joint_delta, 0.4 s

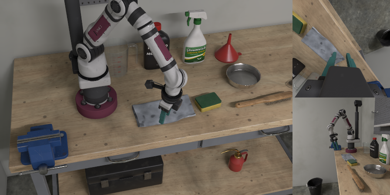R joints 50 29 110 -8 63 -31, 229 -229 110, -5 25 -97, -68 -71 -15, 32. Camera -44 -1148 1118, 16 71 -69, 98 -22 0

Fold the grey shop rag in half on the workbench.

R496524439483543496500
